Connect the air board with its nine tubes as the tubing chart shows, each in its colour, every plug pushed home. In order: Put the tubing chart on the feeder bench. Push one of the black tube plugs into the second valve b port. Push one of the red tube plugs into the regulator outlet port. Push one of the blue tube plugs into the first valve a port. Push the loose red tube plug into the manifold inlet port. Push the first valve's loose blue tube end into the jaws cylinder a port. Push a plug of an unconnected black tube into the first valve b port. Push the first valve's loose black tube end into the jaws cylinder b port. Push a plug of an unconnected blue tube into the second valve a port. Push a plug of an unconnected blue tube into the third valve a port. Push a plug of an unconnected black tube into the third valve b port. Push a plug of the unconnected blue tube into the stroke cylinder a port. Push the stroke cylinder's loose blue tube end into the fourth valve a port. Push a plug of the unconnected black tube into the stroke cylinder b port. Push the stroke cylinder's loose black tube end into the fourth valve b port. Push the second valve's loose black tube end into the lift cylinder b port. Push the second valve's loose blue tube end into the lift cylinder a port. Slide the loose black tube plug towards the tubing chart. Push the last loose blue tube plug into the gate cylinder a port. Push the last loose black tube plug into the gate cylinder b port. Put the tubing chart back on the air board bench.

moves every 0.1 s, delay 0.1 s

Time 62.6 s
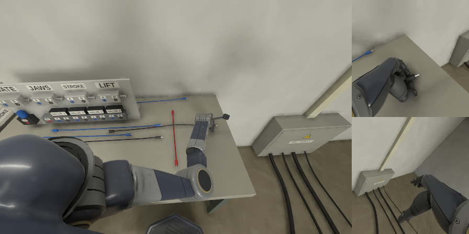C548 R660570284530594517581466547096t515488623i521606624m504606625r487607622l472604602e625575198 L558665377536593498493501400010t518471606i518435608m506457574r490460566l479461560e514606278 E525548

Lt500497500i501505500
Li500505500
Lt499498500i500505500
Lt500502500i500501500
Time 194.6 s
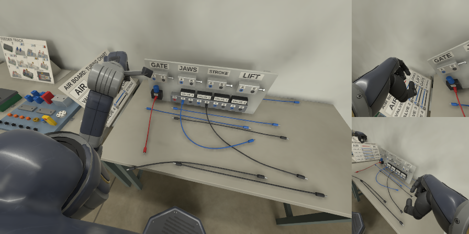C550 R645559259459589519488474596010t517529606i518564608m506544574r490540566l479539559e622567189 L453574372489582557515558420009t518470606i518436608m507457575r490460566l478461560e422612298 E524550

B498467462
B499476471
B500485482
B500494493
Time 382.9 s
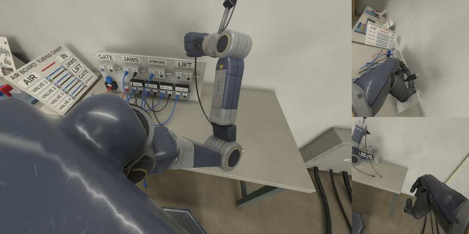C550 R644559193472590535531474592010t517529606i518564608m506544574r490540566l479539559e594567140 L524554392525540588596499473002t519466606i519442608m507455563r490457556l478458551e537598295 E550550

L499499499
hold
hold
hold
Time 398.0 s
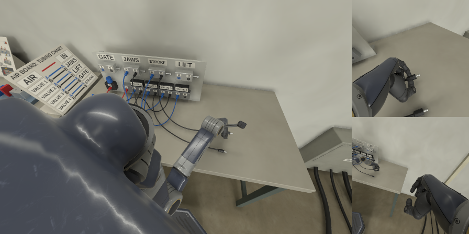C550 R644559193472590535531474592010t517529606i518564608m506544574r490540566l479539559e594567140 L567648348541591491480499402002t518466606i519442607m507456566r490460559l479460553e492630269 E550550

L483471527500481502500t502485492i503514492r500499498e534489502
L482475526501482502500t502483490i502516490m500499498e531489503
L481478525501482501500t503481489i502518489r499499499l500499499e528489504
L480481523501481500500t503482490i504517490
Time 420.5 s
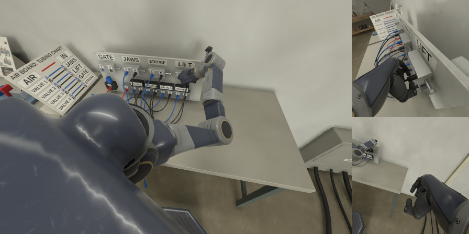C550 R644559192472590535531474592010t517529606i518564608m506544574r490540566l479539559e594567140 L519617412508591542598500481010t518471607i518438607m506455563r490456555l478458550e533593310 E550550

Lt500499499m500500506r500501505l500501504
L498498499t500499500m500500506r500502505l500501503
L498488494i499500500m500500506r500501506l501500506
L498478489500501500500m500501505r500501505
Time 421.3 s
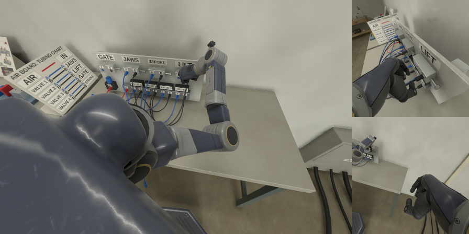C550 R644559192472590535531474592010t517529606i518564608m506544574r490540566l479539559e594567140 L519608405512591540595501469009t518470606i518436608m506456574r490460565l479461559e536592305 E550550

L504506490500518502500
L503507490499519502500
L504508490499518502500
L504507490500518502500
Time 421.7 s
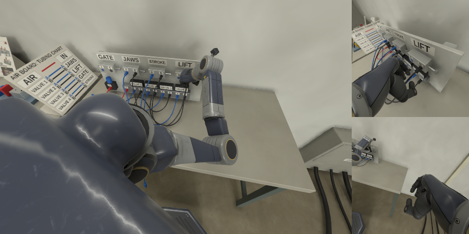C550 R644559193472590535531474592010t517529606i518564608m506544574r490540566l479539559e594567140 L522611400519592535583504444009t518470606i518436608m506456574r490460566l479461560e535599297 E550550

L505507489500519502500e497510486
L505507489499519503500
L505507489499518503500
L504506489499518502500
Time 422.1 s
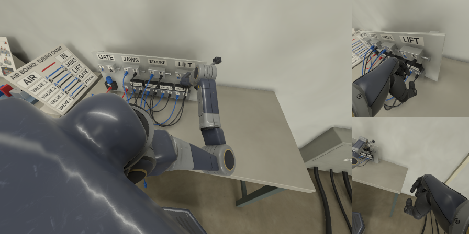C550 R644559193472590535531474592010t517529606i518564608m506544574r490540566l479539559e594567140 L525614395524593528563507422009t518470606i518436608m506456574r490460566l479461560e533604291 E550550

L504506490499518502500
L504507490500518502500
L504507490500519502500
L504506490499519502500
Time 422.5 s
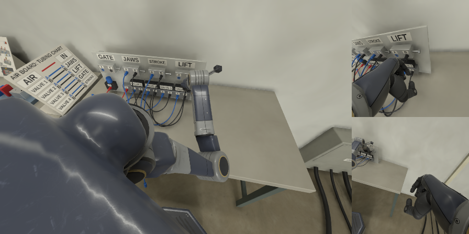C550 R644559193472590535531474592010t517529606i518564608m506544574r490540566l479539559e594567140 L528617390528594520538508408009t518470606i518436608m506456574r490460566l479461560e530609288 E550550

L504506490499518502500
L505506490499518502500
L505506489499518502500
L505506489499518502500
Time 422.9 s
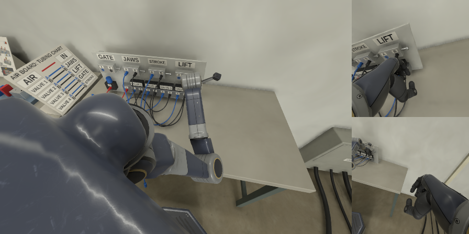C550 R644559193472590535531474592010t517529606i518564608m506544574r490540566l479539559e594567140 L530619386528595512514508401009t518470606i518436608m506456574r490460566l479461560e526612288 E550550

L505506489499519502500
L505506489499519501500
L505506490500518501500
L505506490500518502500e497501504
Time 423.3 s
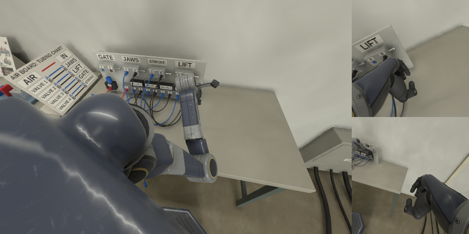C550 R644559193472590535531474592010t517529606i518564608m506544574r490540566l479539559e594567140 L534623380527596502481507402009t518470606i518436608m506456574r490460566l479461560e522615289 E550550

L506506489499518502500
L506506489499518502500
L505506490499519502500
L505506491499519502500
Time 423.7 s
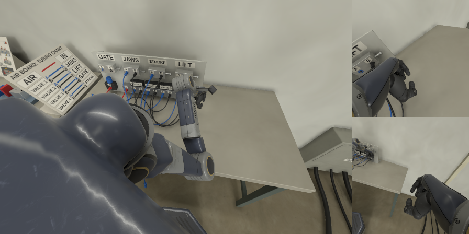C550 R644559193472590535531474592010t517529606i518564608m506544574r490540566l479539559e594567140 L536625376523597495458505410009t518470606i518436608m506456574r490460566l479461560e521616291 E550550

L506506491499518502500
L506507490499518502500
L506507490500518502500
L505506490500517502500
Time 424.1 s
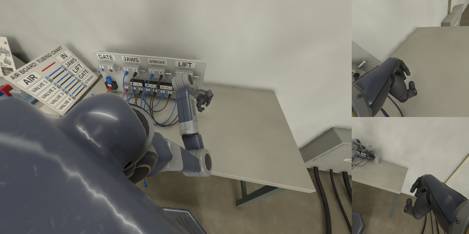C550 R644559193472590535531474592010t517529606i518564608m506544574r490540566l479539559e594567140 L540628370516598487431502428009t518470606i518436608m506456574r490460566l479461560e519616294 E550550

L504505491499514501500
L502504493499511501500
hold
L499500499500502500500
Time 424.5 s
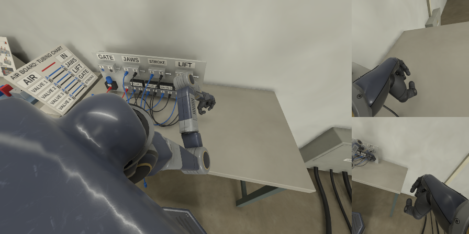C550 R644559193472590535531474592010t517529606i518564608m506544574r490540566l479539559e594567140 L541631367511598484418500443009t518470606i518436608m506456574r490460566l479461560e518616296 E550550

hold
hold
E498500
E483501
E454502
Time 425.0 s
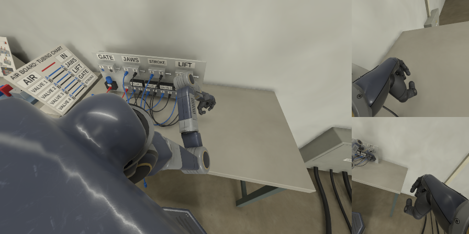C550 R644559193472590535530474592010t517529606i518564608m506544574r490540566l479539559e594567140 L541631367511598484417500444009t518470606i518436608m506456574r490460566l479461560e518616296 E550550

E420503
E391504
E375505
E374505
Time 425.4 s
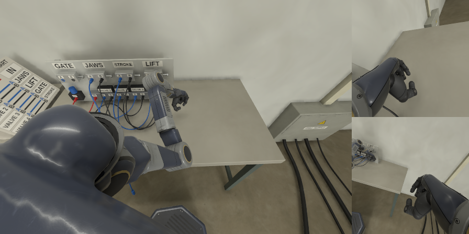C551 R648558235463590525503474597010t517529606i518564608m506544574r490540566l479539559e616567171 L500630372515598488437500422009t518470606i518436608m506456574r490460566l479461560e497616298 E533551

E389505
E417504
hold
hold
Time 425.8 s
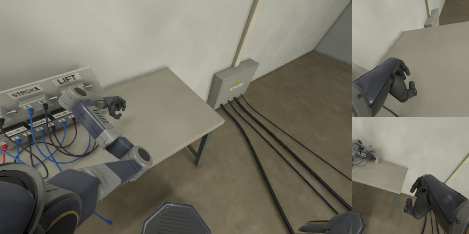C552 R626558306456590504456474586010t517529606i518564608m506544574r490540566l479539559e629567233 L430630354519598496482500402009t518470606i518436608m506456574r490460566l479461560e464616287 E504552

hold
hold
hold
hold
hold
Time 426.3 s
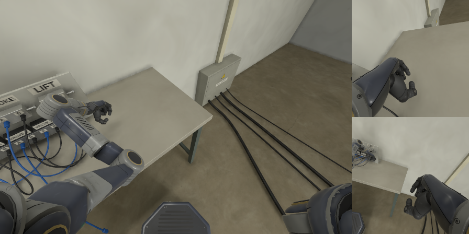C553 R620558315455590501450474582010t517529606i518564608m506544574r490540566l479539559e628567242 L421630348519598498490500401009t518470606i518436608m506456574r490460566l479461560e460616285 E500552

B499500501
B495502509
B488503522
B480504535
B473506546
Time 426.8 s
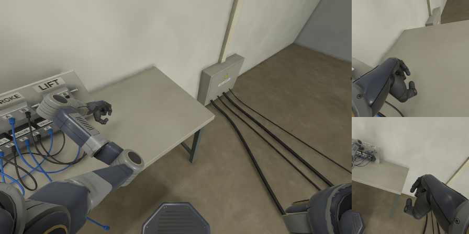C553 R620558314455589501450474583010t517529606i518564608m506544574r490540566l479539559e628566241 L421630348519598497490499401009t518470606i518436608m506456574r490460566l479461560e459615283 E500552

B467507556
B463507564
B460508570
B459508572
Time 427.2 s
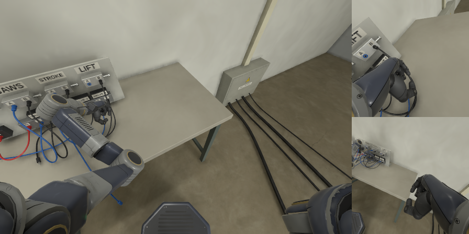C553 R620558314456590501450474582010t517529606i518564608m506544574r490540566l479539559e629567242 L421630348519598498490500401009t518470606i518436608m506456574r490460566l479461560e460616284 E500552

B458508572
B460507570
B463507565
B467506558
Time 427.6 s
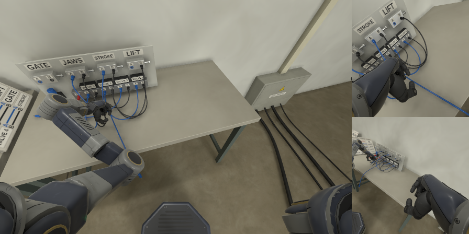C553 R621558314456590501450474582010t517529606i518564608m506544574r490540566l479539559e628566243 L421630348520598498490500401009t518470606i518436608m506456574r490460566l479461560e458616281 E500552

B472506548
B479505537
B487503524
B494501511
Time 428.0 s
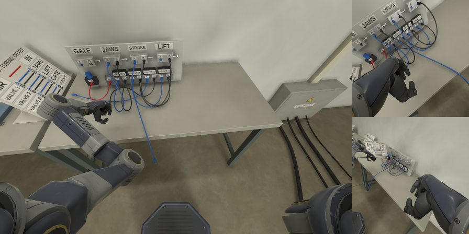C552 R621558315456590501450474582010t517529606i518564608m506544574r490540566l479539559e629567243 L421630349520598498490500401009t518470606i518436608m506456574r490460566l479461560e460616286 E500552

hold
hold
hold
hold
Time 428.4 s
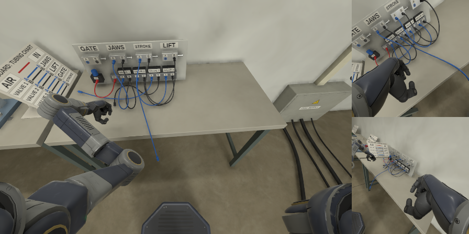C553 R620558315455590501450474583010t517529606i518564608m506544574r490540566l479539559e628566242 L421630348519598498490500401009t518470606i518436608m506456574r490460566l479461560e460615285 E500552

hold
hold
hold
hold
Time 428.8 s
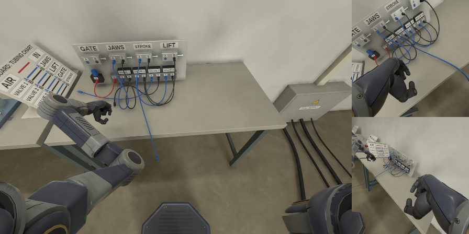C553 R620558314456590501450474582010t517529606i518564608m506544574r490540566l479539559e628567242 L421630348519598498490500401009t518470606i518436608m506456574r490460566l479461560e460616285 E500552

L507504498500505500500
L515508496501510501500
L522512495501514501500
L526514495501516501500
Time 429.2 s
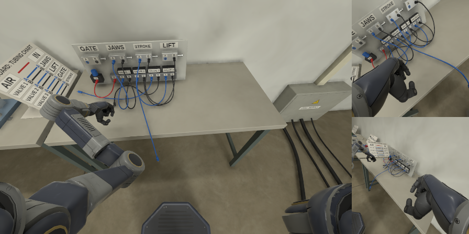C553 R620558315455590501450474583010t517529606i518564608m506544574r490540566l479539559e628566242 L425632347518598497482500402009t518470606i518436608m506456574r490460566l479461560e460617283 E500552

L528515495501518501500
L528515494501518502500
L528515494502518502500
L528515494502518501500
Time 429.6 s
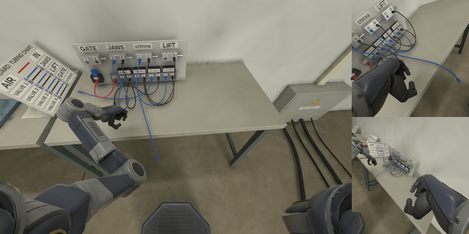C553 R620558315455590501450474582010t517529606i518564608m506544574r490540566l479539559e628567242 L435637346515599494460501408009t518470606i518436608m506456574r490460566l479461560e462620276 E500552

L528514494501518501500
L529513494501518501500e505502493
L528513494501518501500
L528514494501518501500
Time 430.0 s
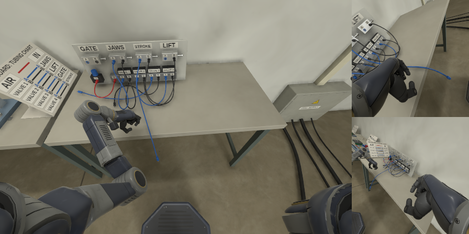C553 R620558315455590501450474582010t517529606i518564608m506544574r490540566l479539559e628566242 L448644343510599493436501423009t518470606i518436608m506456574r490460566l479461560e464623271 E500552

L528515494501517501500
L526515494501516501500
L522512496501514501500
L516508497501510501500
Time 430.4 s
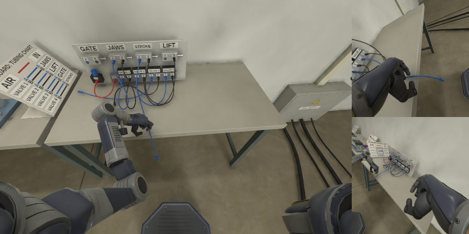C553 R620558315455590501450474582010t517529606i518564608m506544574r490540566l479539559e628567242 L463652341505599492416500446009t518470606i518436608m506456574r490460566l479461560e464624268 E500552

L508504498501506500500
hold
hold
hold
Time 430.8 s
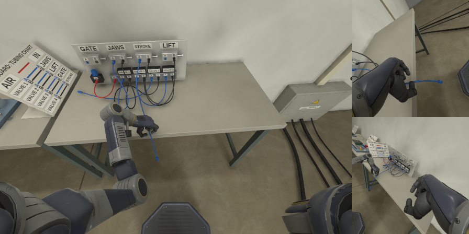C553 R620558315455590501450474582010t517529606i518564608m506544574r490540566l479539559e628567242 L467654340504600492410500456009t518470606i518436608m506456574r490460566l479461560e464624267 E500552

hold
hold
L499499499
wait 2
L500503498504501502500t499503500i499497500
L502507496508503503500
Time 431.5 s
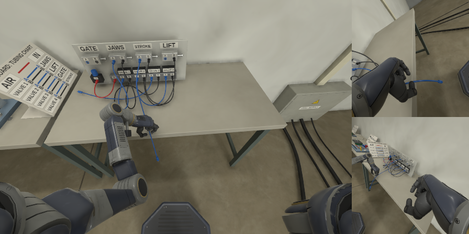C553 R620558315455590501450474582010t517529606i518564608m506544574r490540566l479539559e628567242 L467654340504600492411500455009t518470606i518436608m506456574r490460566l479461560e465624267 E500552

L503511495511506504500i500497500
L503513495513507506500i500499500
L502513495512506505500t500501500
L501513496511505504500
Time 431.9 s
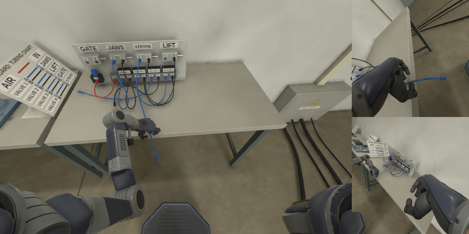C553 R620558315455590501450474582010t517529606i518564608m506544574r490540566l479539559e628567242 L468659339497600508407500462014t517473606i517432608m506456574r490460566l479461560e462628258 E500552

L500515499508504503500
L499516501
L499515501501500500500
L499513501
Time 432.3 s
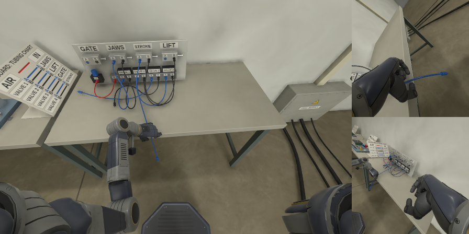C553 R620558315455590501450474582010t517529606i518564608m506544574r490540566l479539559e628567243 L469665340493598519405500468015t517474606i517432608m506456574r490460566l479461560e459630252 E500552

L499507500
hold
hold
hold
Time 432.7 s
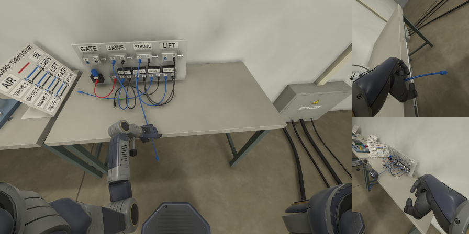C553 R620558315455590501450474582010t517529606i518564608m506544574r490540566l479539559e628567243 L469669340493598520405500467015t517474606i517432608m506456574r490460566l479461560e459630251 E500552

Lt500496500i500504500
Lt500495500i500505500
hold
Li501505500
Li501505500
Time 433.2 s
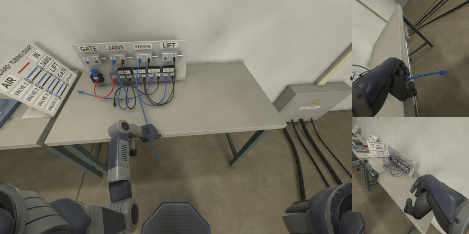C553 R620558315455590501450474582010t517529606i518564608m506544574r490540566l479539559e628567243 L469669340493598520405500467009t517470606i518436608m506456574r490460566l479461560e459630251 E500552

Lt500498500i500505500
Lt500497500i500505500
Lt500497500i500505500
Lt501497500i501505500
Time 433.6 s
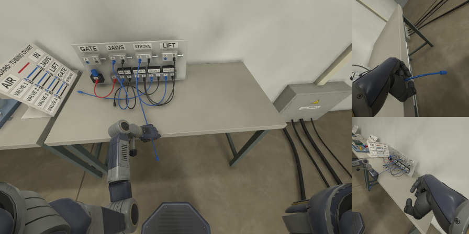C553 R620558315455590501450474582010t517529606i518564608m506544574r490540566l479539559e628567243 L469669340493598520405500467004t517468606i518441608m506456574r490460566l479461560e459630251 E500552

Lt501497500i501505500
Lt500497500i501505499
Lt500497500i501505499
Lt500496499i501505498
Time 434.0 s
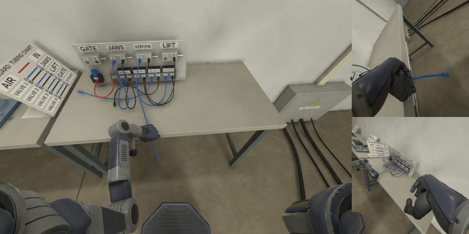C553 R620558315455590501450474582010t517529606i518564608m506544574r490540566l479539559e628567243 L469669340493598520405500467000t518465607i519446609m506456574r490460566l479461560e459630251 E500552

Li501506498
Lt500495497i500505496
Lt501489494i501510493m500500497r500500497l500500497
Lt501488493i502512492l501500497
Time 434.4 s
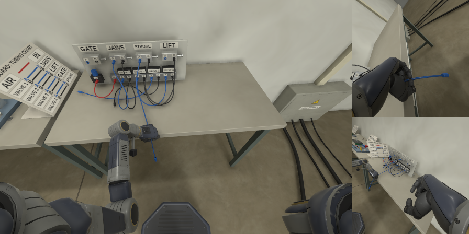C553 R620558315455590501450474582010t517529606i518564608m506544574r490540566l479539559e628567242 L469669340493598520405500467000t518464607i520448609m506456574r490460566l479461560e459630251 E500552

Lm500500497r500500497
L499498499m500500497r500500497l501499498
L500488501499500500500m500500497r500500497l500500498
L501476503498500499500m500500497l500500498
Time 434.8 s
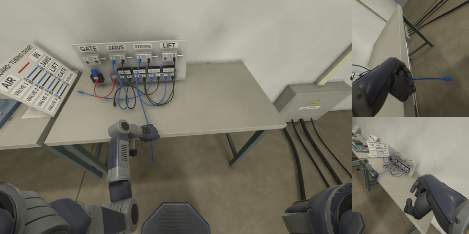C553 R620558315455590501450474582010t517529606i518564608m506544574r490540566l479539559e628567242 L469669340493598520405500467000t518464607i519448609m506456571r490460563l479461557e459630251 E500552

L504464507494497497500m500500497r500500497l500500498e516492527
L508455511489493495500t501488493i503512492m500500497l500499498
L511456513487490494500t501485492i503514490m500500497r500499497l500499498
L511462514489488494500t502483490i504515488m500500497l500499498
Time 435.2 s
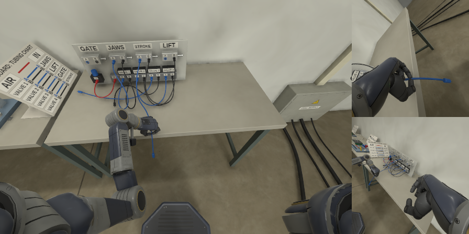C553 R620558315456590501450474582010t517529606i518564608m506544574r490540566l479539559e628566243 L470656342496599513407501464000t518464607i519449609m506456567r490460560l479460554e465626262 E500552

L512471513491486494500i504516488m500500497r500499498l500499498
L512479512493484495500t502482489m500499498
L512485511494484495500i504517487r500499499
L513488512495484495500
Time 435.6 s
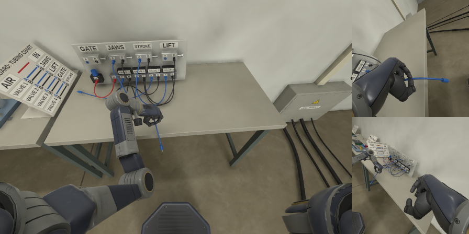C553 R620558315456590501450474583010t517529606i518564608m506544574r490540566l479539559e628566242 L477640348505600495418501443000t518463607i519448609m506456563r490459557l478459551e470620272 E500552

L513489512496483495500t502481488i504517486r499499499
L512489511496483496500i504518486r499499499
L512490511496483496500e514493502
L514491511496483495500t502480487i504518485
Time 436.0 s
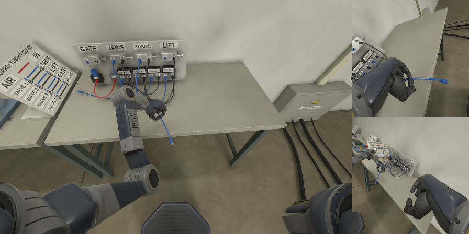C553 R620558314455590501450474583010t517529606i518564608m506544574r490540566l479539559e628566242 L483636353513599491432502426000t518463607i519448609m506455563r490458556l478458551e475618274 E500552

L514493511497483496500i504519485r500499500
L514495512498483497500t503479486
L514499513499482497500i505520484
L515502513499482498500
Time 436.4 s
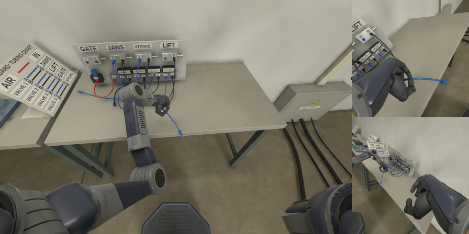C553 R620558314455590501450474583010t517529606i518564608m506544574r490540566l479539559e628566242 L489633359522597489454501411000t518463607i519448609m506455563r490457556l478458551e480615274 E500552

L515504513500482498500t503478485i505520483
L515504514501482498500t503477484i505521482
L515505513500482499500
L515505513500482499500
